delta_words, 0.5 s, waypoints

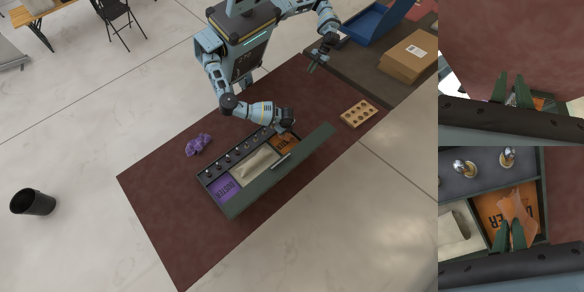R 295 1123 641, 11 99 8, 79 -14 60, 7. L 522 1066 1080, -40 87 -30, 61 0 -79, 16. Base. Camera 2036, -8 89 45, 100 9 0

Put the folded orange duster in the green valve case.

R left 2 down 29 near 24 tipaway 3 tipright 4 open 1 L right 0 B500500500
